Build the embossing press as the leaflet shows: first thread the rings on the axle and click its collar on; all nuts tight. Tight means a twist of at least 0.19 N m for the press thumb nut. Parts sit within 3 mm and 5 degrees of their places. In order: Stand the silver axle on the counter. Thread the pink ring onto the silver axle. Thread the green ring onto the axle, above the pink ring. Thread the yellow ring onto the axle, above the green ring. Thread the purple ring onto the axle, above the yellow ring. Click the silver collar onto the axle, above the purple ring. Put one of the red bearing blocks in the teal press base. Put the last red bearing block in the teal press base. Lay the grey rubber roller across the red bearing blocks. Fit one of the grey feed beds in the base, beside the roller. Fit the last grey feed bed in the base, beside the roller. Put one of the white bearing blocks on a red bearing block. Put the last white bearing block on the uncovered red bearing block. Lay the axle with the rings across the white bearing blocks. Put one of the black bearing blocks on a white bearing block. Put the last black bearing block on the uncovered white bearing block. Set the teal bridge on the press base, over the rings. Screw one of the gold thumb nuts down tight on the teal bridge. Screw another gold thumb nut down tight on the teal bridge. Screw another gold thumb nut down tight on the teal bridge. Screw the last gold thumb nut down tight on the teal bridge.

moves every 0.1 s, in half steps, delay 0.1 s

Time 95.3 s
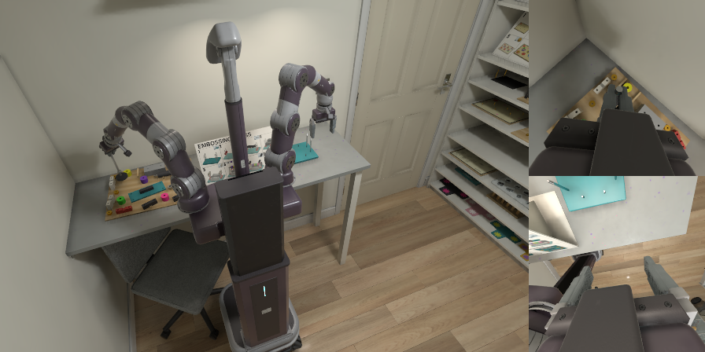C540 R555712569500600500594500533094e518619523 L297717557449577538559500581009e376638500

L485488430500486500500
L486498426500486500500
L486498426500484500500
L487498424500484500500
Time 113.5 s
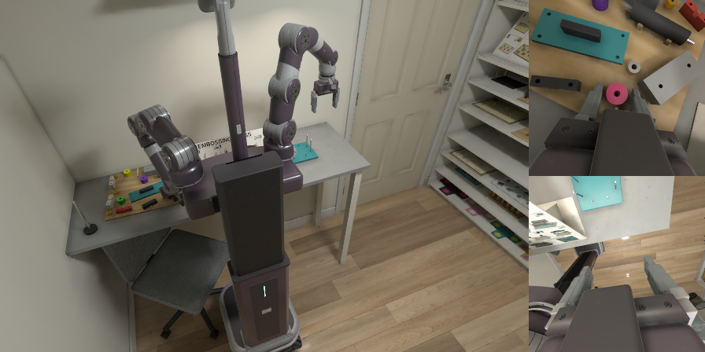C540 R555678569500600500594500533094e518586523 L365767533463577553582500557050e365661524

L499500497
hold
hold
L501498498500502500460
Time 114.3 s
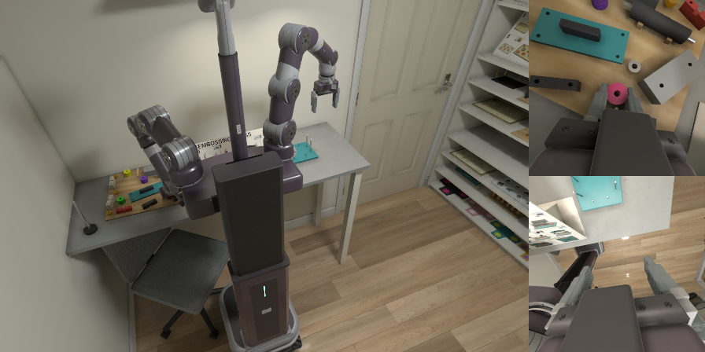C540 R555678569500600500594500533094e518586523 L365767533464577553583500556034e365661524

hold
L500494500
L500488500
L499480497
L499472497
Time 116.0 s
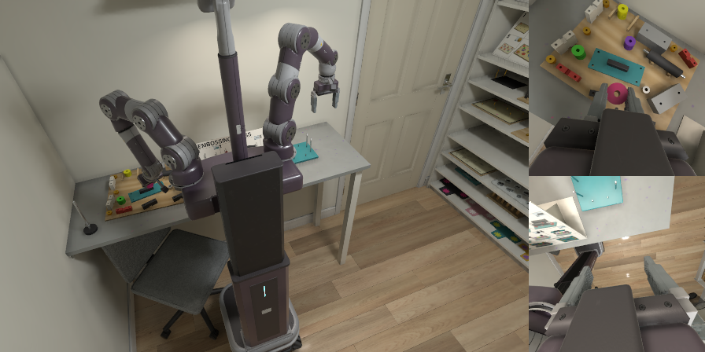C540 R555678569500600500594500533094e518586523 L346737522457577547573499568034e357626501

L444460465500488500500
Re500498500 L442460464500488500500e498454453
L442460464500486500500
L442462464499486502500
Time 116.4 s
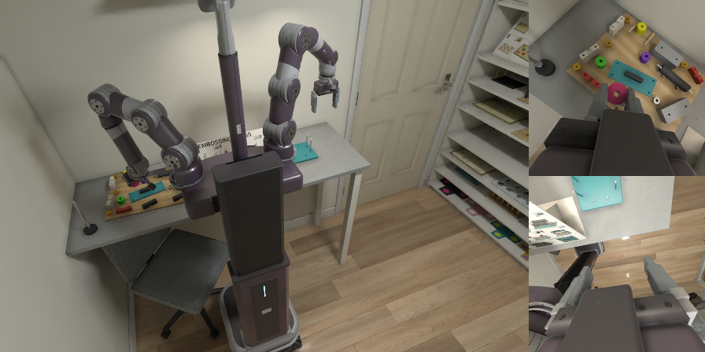C540 R555678569500600500594500533094e518585523 L334729515453577543567499575034e357615490

L442462464499486502500
L443464462500486500500
L443468462500484500500
L443474462498480499500
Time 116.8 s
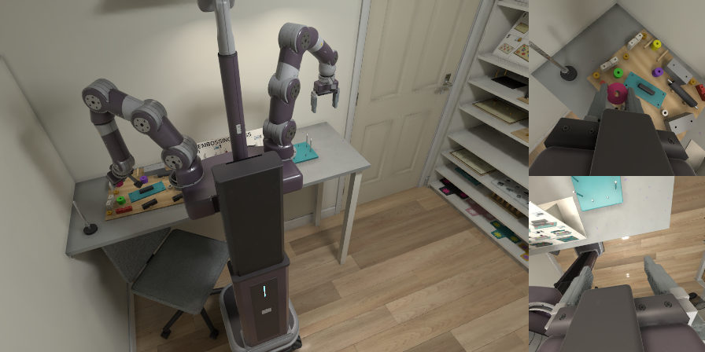C540 R555678569500600500594500533094e518585523 L321721507448577538558499581034e360608483

L443478461498476499500
L444482459499474502500
L445486457499472502500
L445486457500472500500
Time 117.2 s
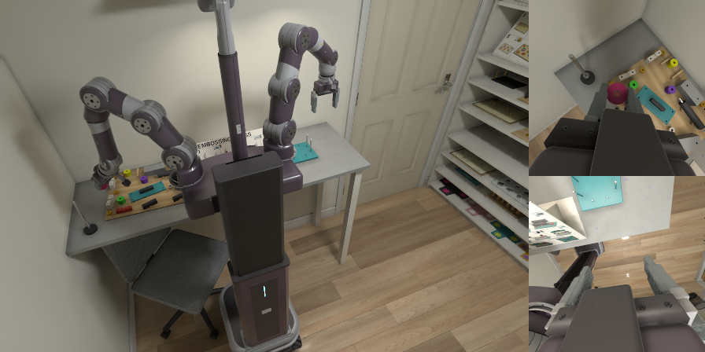C540 R555678569500600500594500533094e518585523 L308717498442577527542499591033e360606480

L443486456500472500500
L443486456499472502500
L445486455499472502500
L449488456498474499500
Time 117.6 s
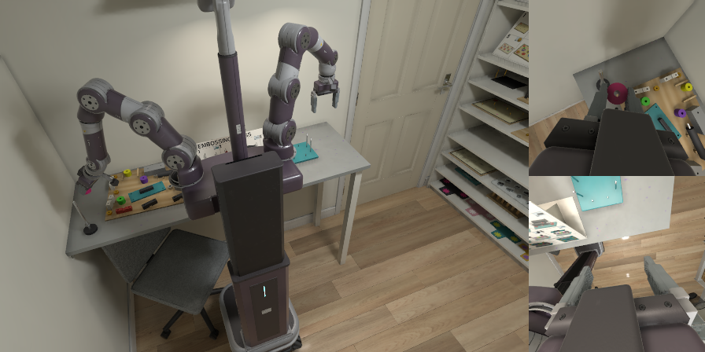C540 R555678569500600500594500533094e518585523 L296715488437577515522499598033e359607477

L460490468498480499500
L476494482500488500500
L490496492499494502500
hold
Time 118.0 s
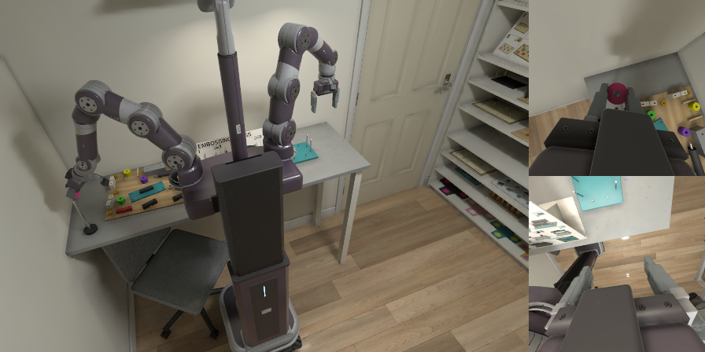C540 R555678568500600500594500533094e518585523 L289713483436577508512500599033e358608477

hold
hold
hold
L496506501
L489512501
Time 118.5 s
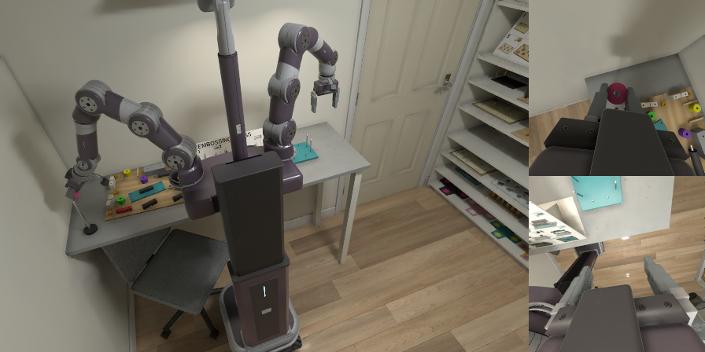C540 R555678569500600500594500533094e518585523 L289713483436577507511500599033e358608477

L487514500
L489514501
L489512503
L491512503
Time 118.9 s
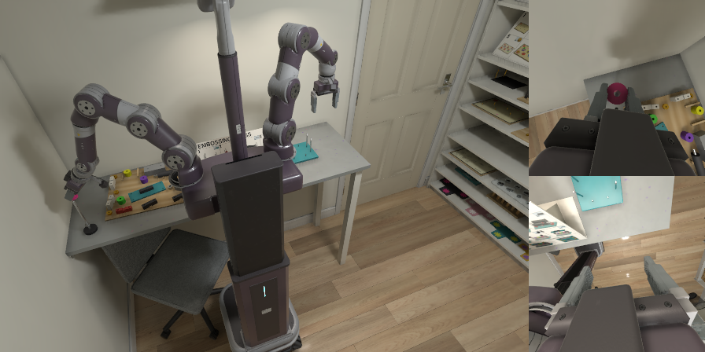C540 R555678569500600500594500533094e518585523 L286717483436577507511500599033e354611477

L489512503
L491512501
L496506501
hold
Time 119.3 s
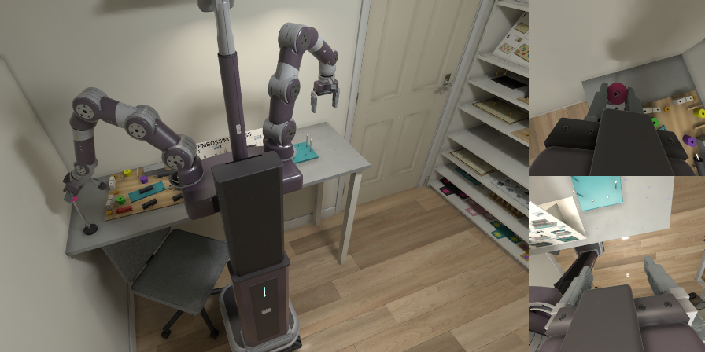C540 R555678569500600500594500533094e518585523 L284720484436577507511500599033e352614478

L503498499
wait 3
L500500500
L500502500
L502504501
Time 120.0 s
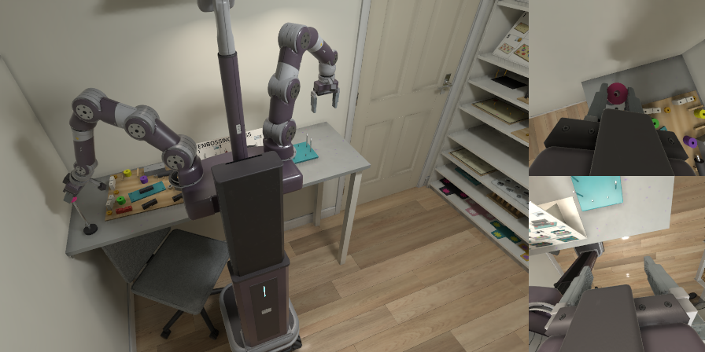C540 R555678569500600500594500533094e518585523 L284720484436577507511500599033e352615478

L503504499
L503502499
L501502498
L501502498
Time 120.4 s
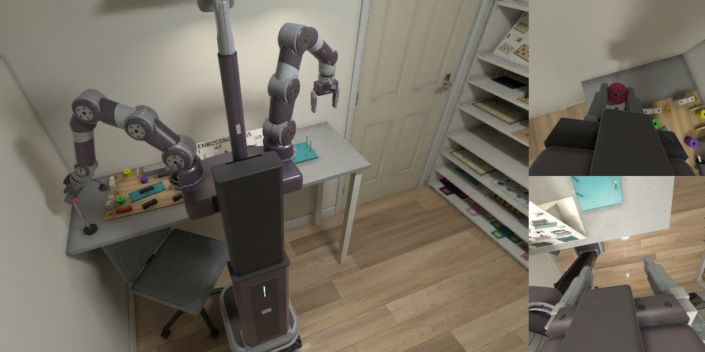C540 R555678569500600500594500533094e518585523 L284721484436577507511500599033e352615478

L502502501
L502502501
L500502500
L501502498
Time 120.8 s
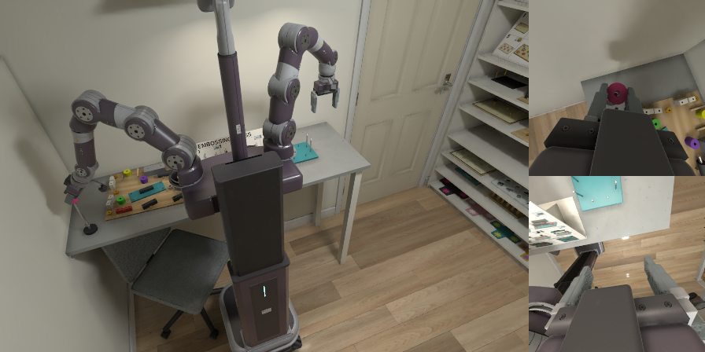C540 R555678569500600500594500533094e518585523 L284722484436577507511500599033e351616478

L503502499
L503504499
L502504501
L502502501
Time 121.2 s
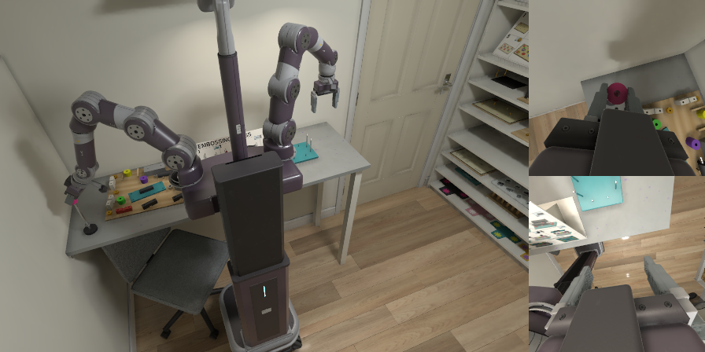C540 R555678569500600500594500533094e518585523 L284724484436577507511500599033e351617478

L503502499
L503502499
L500502500
L500502500
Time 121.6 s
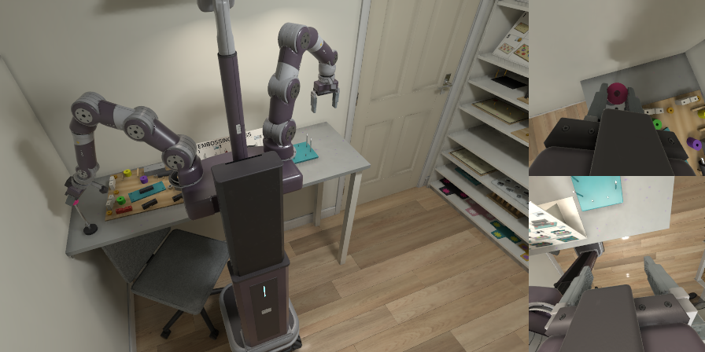C540 R555678569500600500594500533094e518585523 L284724484436577507511500599033e350618478

L503502499
L503502499
L502502501
L502502501
